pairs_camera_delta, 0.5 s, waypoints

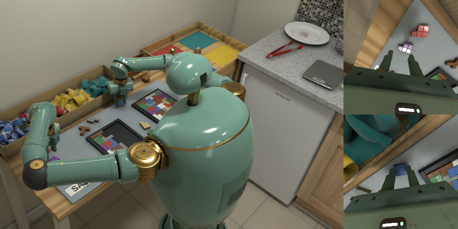R -246 -61 1810, -9 75 66, 90 -22 37, 31. L -474 151 1467, -9 74 66, 32 -61 73, 42. Base. Camera 1215, 9 -74 -67

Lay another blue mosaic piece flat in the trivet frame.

R: position x=-1 y=-6 z=-36 rotation rx=+0.2 ry=-2.1 rz=-1.8 grip=-3 | L: position x=+0 y=+0 z=+0 | base forward=+0 left=+0 turn_left=+0.0
